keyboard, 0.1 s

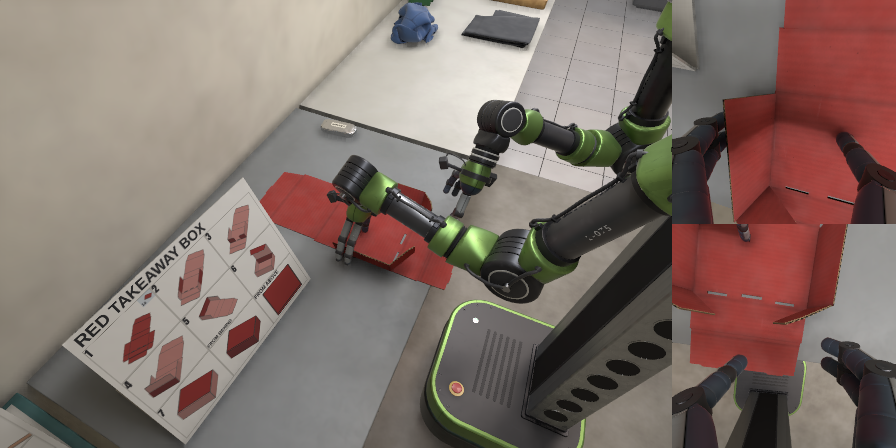R 279 741 688, -23 97 11, 23 -6 97, 80, tips 0 -49 145, 12 48 147, -12 48 147. L 45 814 631, -11 98 -19, 44 22 87, 116, tips 0 67 145, 12 -66 147, -12 -66 147. Base. Camera 847, 0 76 65, 100 0 0

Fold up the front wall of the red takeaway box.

R> d5 f3 i3 q5 l1 x1 L> z7
